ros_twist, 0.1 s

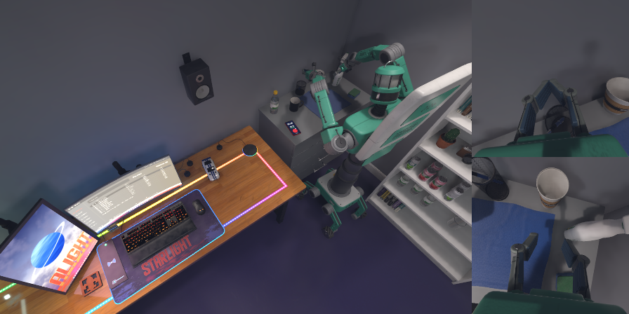R 631 -289 303, 49 5 -87, 11 -99 0, 44. L 770 -58 334, 95 -13 -29, -13 -99 1, 0. Base. Camera -497 1150 1581, 52 -22 -82, -47 -88 -6

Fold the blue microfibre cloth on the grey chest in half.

right_twist: {linear: {x: 0.053, y: 0.008, z: -0.084}, angular: {x: 0.00, y: 0.00, z: 0.00}}
right_gripper: {position: 0.044}
left_twist: {linear: {x: -0.072, y: 0.028, z: -0.098}, angular: {x: -0.02, y: 0.53, z: 0.22}}
left_gripper: {position: 0.015}
cmd_vel: {linear: {x: 0.000, y: 0.000}, angular: {z: 0.00}}
